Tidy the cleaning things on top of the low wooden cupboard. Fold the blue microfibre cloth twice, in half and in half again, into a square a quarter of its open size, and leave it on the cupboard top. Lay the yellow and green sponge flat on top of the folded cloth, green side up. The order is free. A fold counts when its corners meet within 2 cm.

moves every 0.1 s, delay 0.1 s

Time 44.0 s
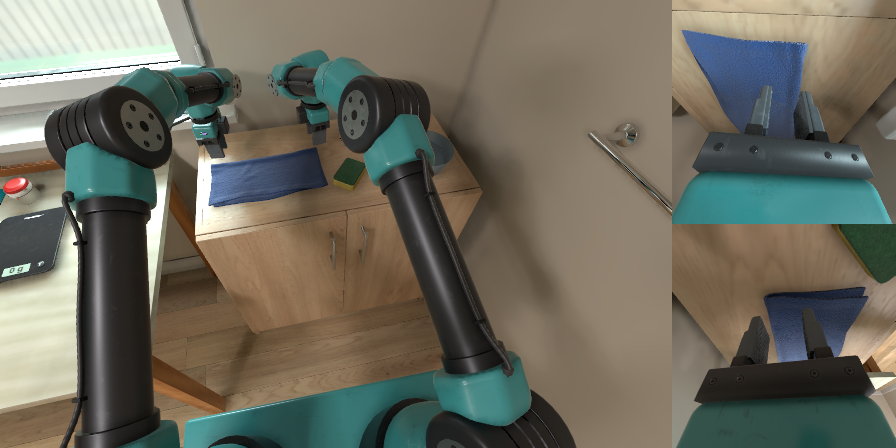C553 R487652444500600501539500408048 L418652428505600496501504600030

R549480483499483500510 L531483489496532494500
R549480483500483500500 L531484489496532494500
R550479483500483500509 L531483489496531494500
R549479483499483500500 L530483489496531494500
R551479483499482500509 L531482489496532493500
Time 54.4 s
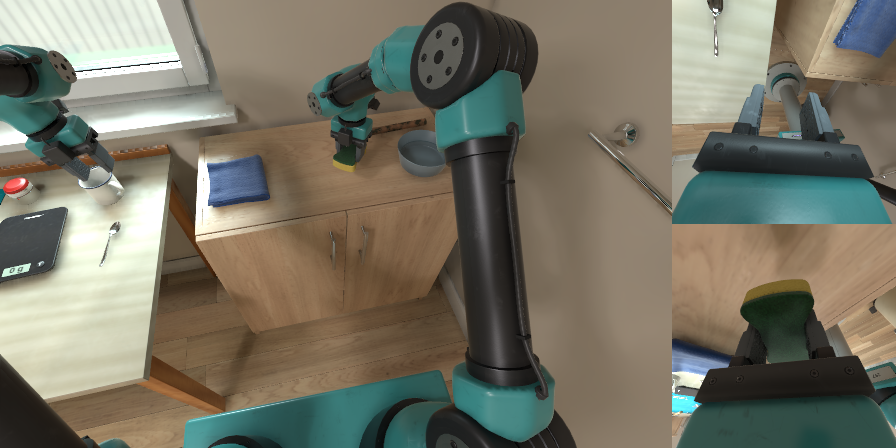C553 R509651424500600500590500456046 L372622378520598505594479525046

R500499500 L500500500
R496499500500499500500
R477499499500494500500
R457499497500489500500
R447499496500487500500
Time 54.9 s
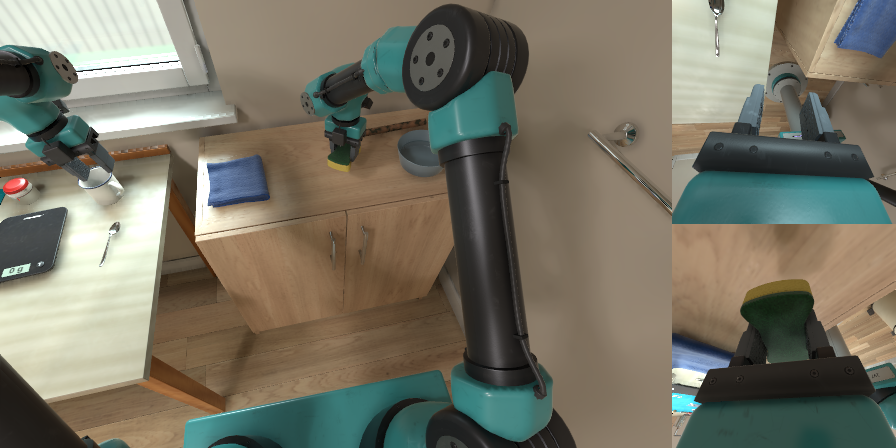C553 R502650423500600500592500461046 L372622378520598505595479525046

R447499497500487500500
R448499498500487500500
R447498497500486500500
R447498497500487500500
R446499497500487500500
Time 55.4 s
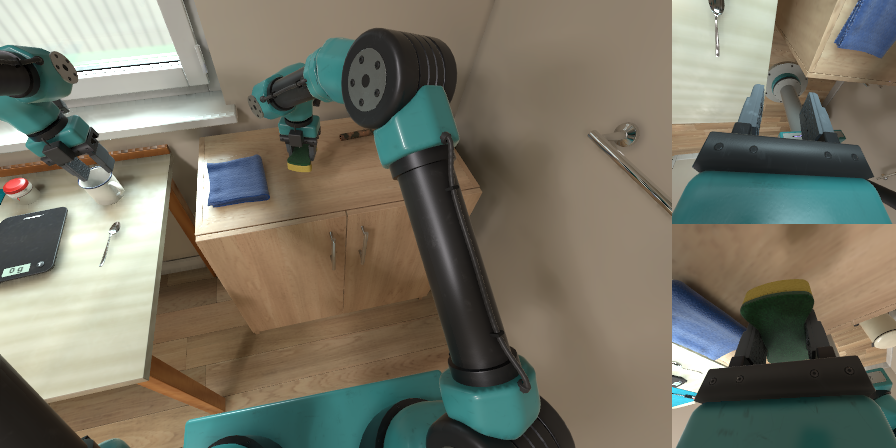C553 R473649421501600500599499486046 L372622378520598505595479525046

R447499497500486500500
R447499497500486501500
R448499497500487501500
R447500497500487500500
R449503497500487500500
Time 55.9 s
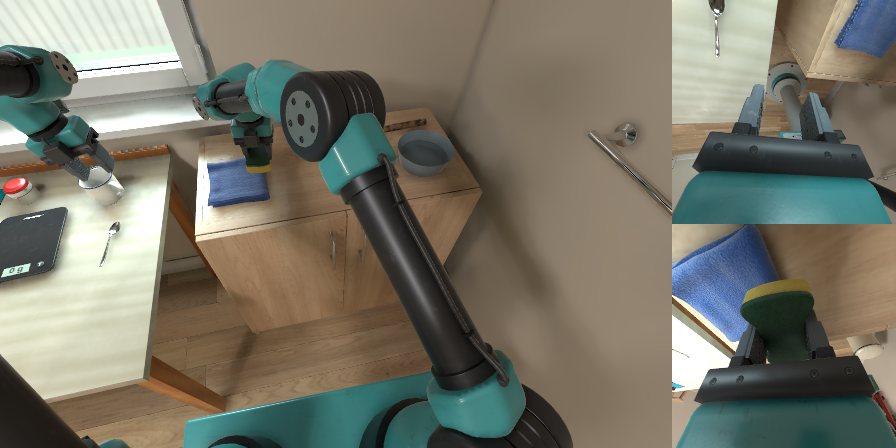C553 R444649420500600500599500511046 L372622378520598505595479525046

R454508498500487500500
R469514499501492500500
R485518499501497501500
R495520500
R499523500
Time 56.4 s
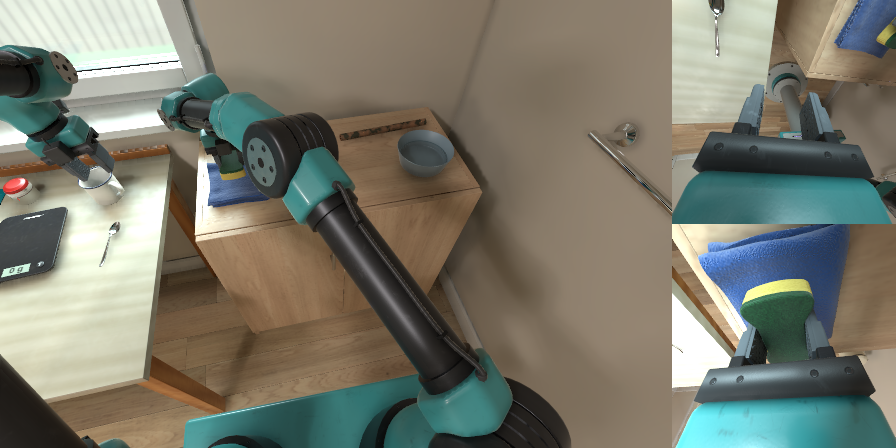C553 R427655419500600501596500526046 L372622378520598505595479525046

R500523501
R501520500
R500512500
R500504500
hold
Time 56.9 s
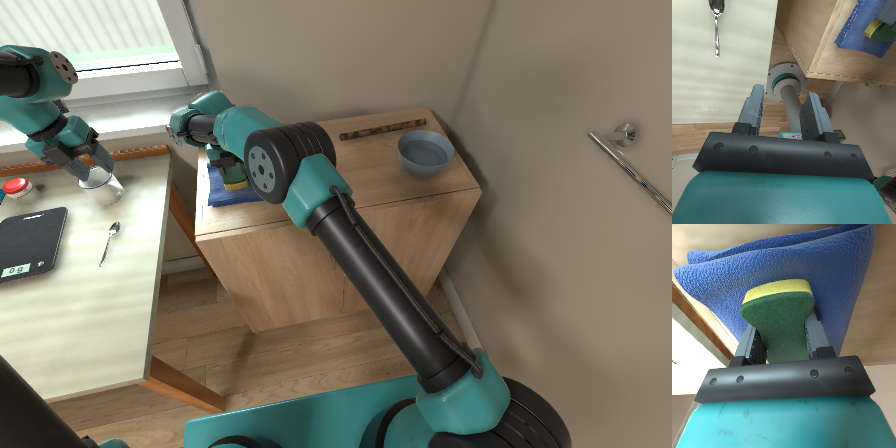C553 R427664419500600501597500526046 L372622378520598505595479525046

hold
R500500500500500500532
hold
hold
hold
hold
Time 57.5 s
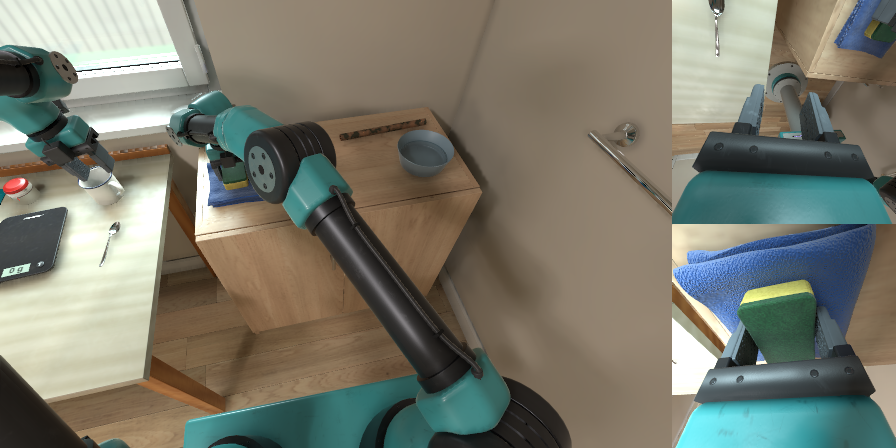C553 R427664419500600501597500526073 L372622378520598505595479525046

hold
R500497500
R500483500
R501467500
R505459498
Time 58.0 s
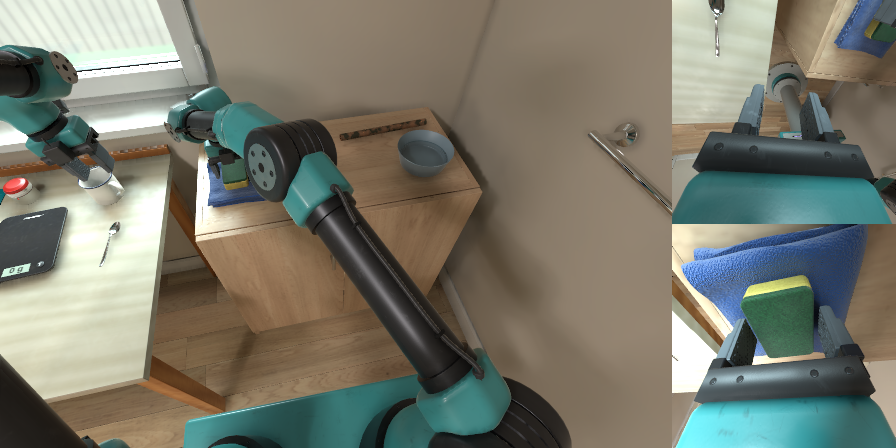C553 R427659419500600501597500526078 L372622378520598505595479525046

R512459495
R525461489
R535465485
R540467483
R540469482
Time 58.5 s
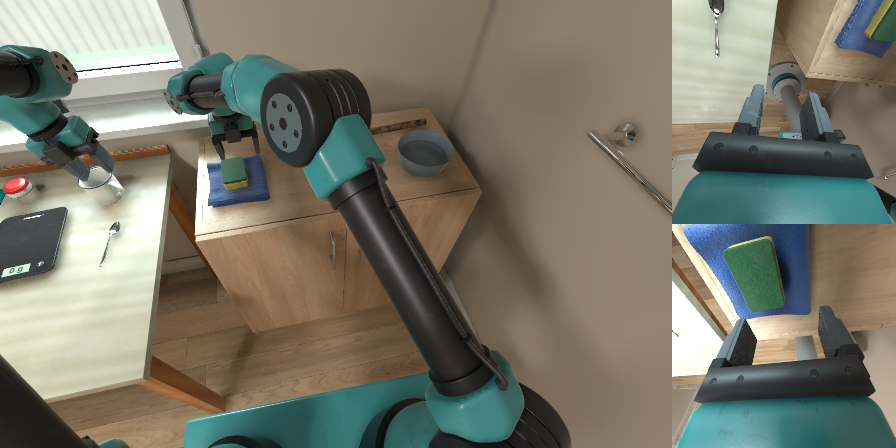C553 R439639414500600501597500526078 L372622378520598505595479525046

R542468482
R538470483
R523481489
hold
R500501500499500499500
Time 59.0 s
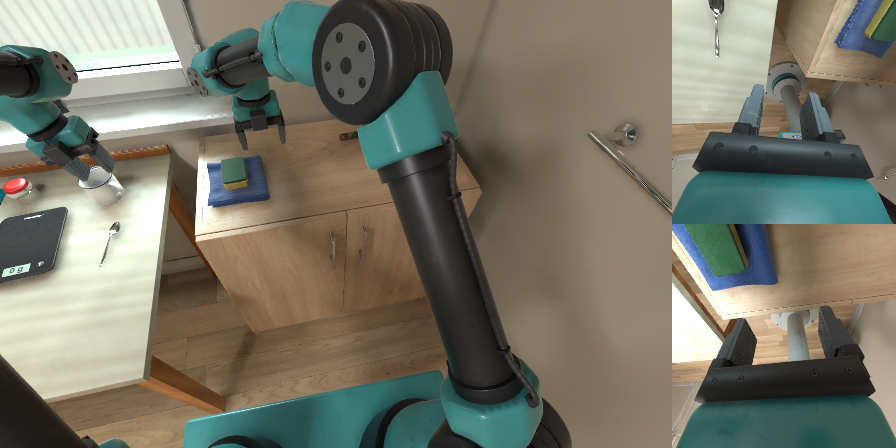C553 R456625406500600501597500526078 L372622378520598505595479525046

hold
hold
hold
hold
R500500500
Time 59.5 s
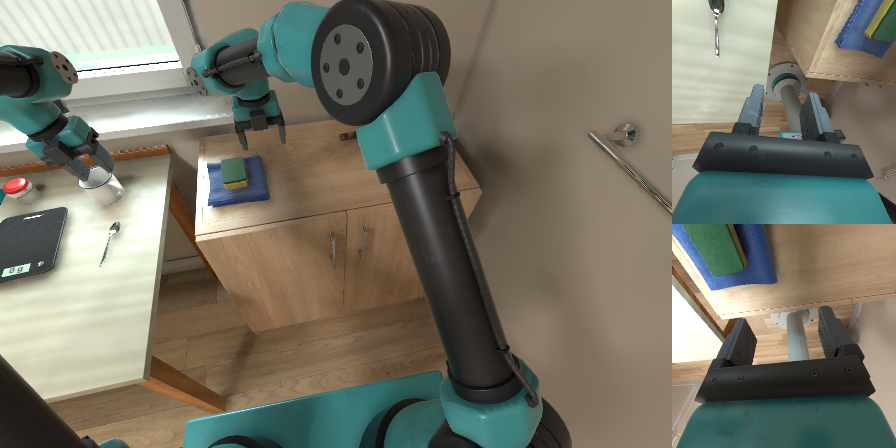C553 R456625406500600500597500526078 L372622378520598505595479525046

hold
hold
hold
hold
hold
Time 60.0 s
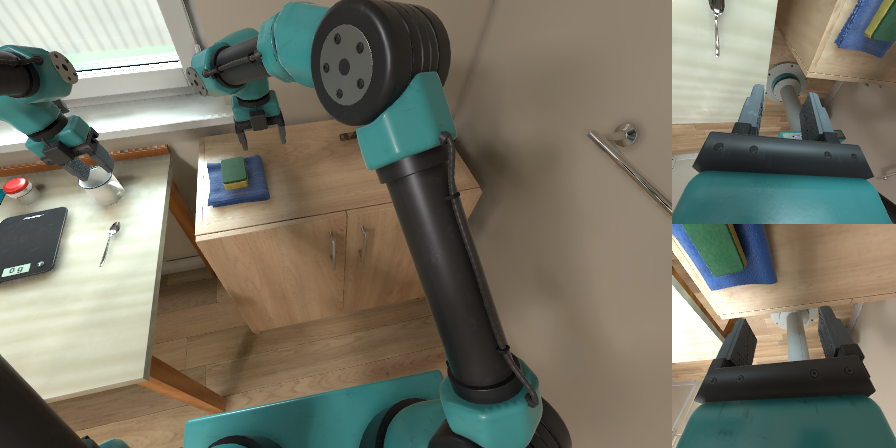C553 R456625406500600500597500526078 L372622378520598505595479525046

done
